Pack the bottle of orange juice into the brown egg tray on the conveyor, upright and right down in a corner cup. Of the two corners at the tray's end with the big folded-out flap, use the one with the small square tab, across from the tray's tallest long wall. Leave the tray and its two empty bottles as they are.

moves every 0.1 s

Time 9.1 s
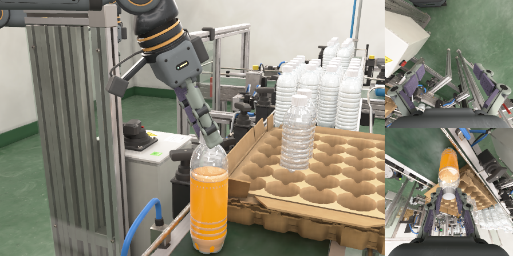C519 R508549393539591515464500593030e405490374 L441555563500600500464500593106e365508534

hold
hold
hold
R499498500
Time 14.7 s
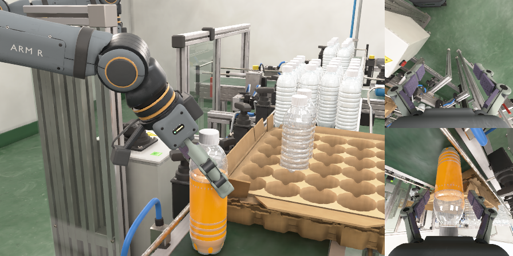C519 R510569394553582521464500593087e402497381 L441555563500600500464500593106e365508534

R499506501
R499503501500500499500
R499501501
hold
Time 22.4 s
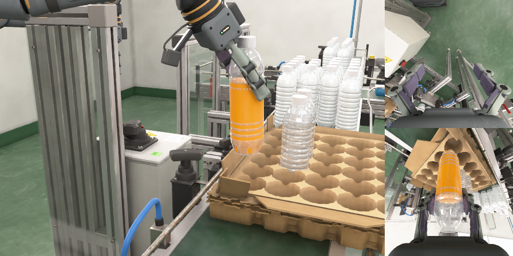C519 R528537419554582521464500593053e416495394 L441555563500600500464500593106e365508534

R509506517
R507510514
R505513510
R502514506
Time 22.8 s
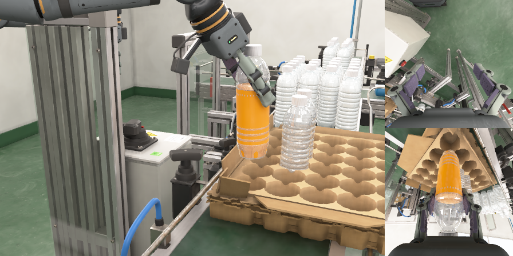C519 R532541423554582521464500593053e419496400 L441555563500600500464500593106e365508534

R499514502
R498513501
R497512500
R498509500
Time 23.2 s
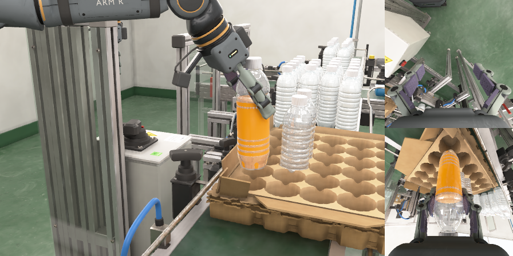C519 R532547423554582521464500593053e420496402 L441555563500600500464500593106e365508534

R498508500
R498506500
R497505500
R497503500
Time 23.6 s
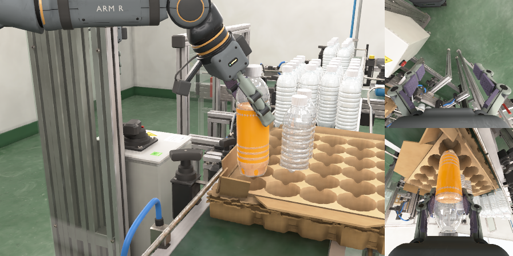C519 R532550423554582521464500593053e420496403 L441555563500600500464500593106e365508534

hold
hold
R498497501
hold
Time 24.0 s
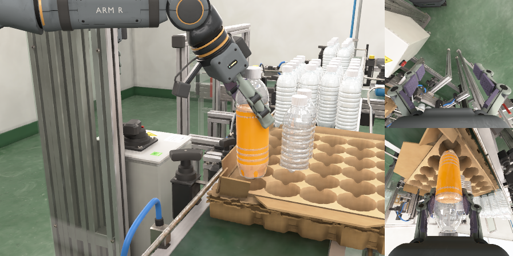C519 R532550423554582521464500593053e420496403 L441555563500600500464500593106e365508534

hold
R498498501
R498499501500500501500
R498500501
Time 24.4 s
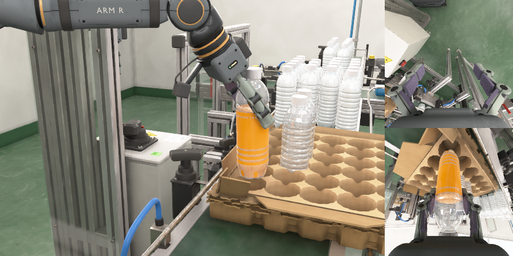C519 R532550423553582521464500593053e420496403 L441555563500600500464500593106e365508534

R497502501499500502500
R497504501499500502500
R497504501499500503500
R497504501499500503500
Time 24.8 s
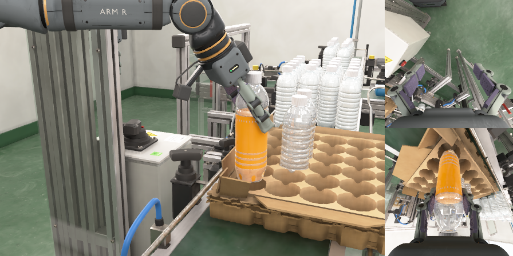C519 R532553423551584520464499593053e421496405 L441555563500600500464500593106e365508534

R498504501
R497505501499500501500
R498505501
R498505500
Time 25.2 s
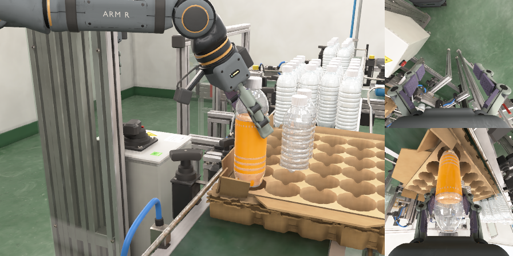C519 R532555423550585519464500593053e422495406 L441555563500600500464500593106e365508534

R498505500
R498504500
R498504500
R498504501
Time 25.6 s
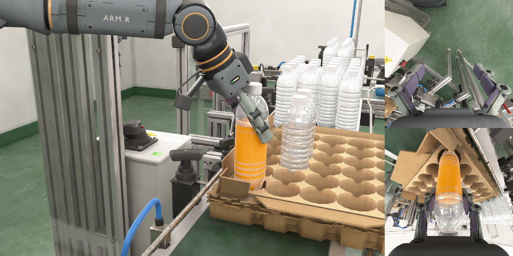C519 R532558423550585519464500593053e423495407 L441555563500600500464500593106e365508534

R498505501
R497505501
R498504500
R498504500
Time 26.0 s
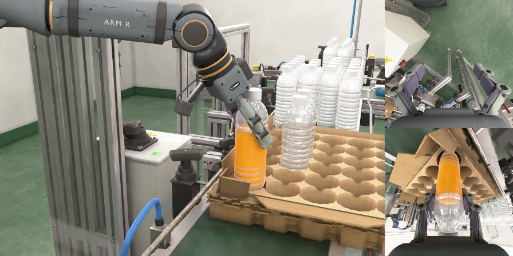C519 R532560423550585519464500593053e423494408 L441555563500600500464500593106e365508534

R498504500
R497504501
R497504501
R498503501
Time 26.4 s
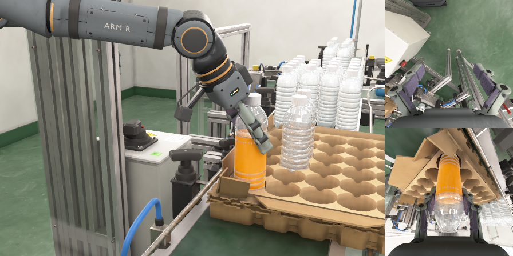C519 R532563424550585519464500593053e424494409 L441555563500600500464500593106e365508534

R498504500
R498504500
R497504500
R497503500
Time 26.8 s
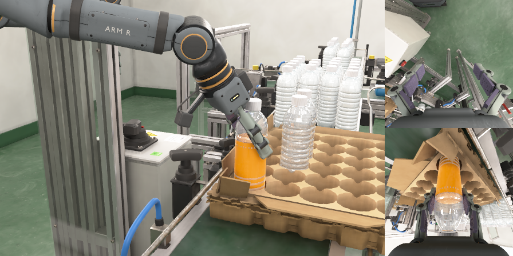C519 R532565423550585519464500593053e425493410 L441555563500600500464500593106e365508534

R497502500
R498501501
R498500501
R498499501
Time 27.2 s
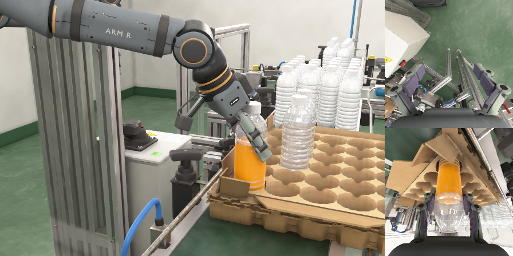C519 R532567424550585519464500593053e425493410 L441555563500600500464500593106e365508534

hold
R497498500
R498498500
R498499500
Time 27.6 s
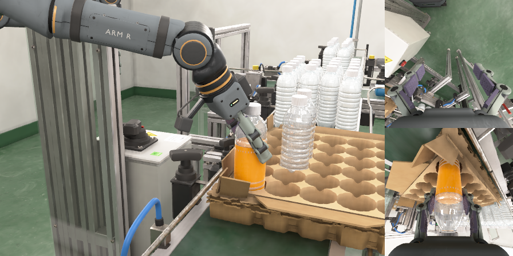C519 R532567423550585519464500593053e425493410 L441555563500600500464500593106e365508534

R498499500
hold
R497499500
hold
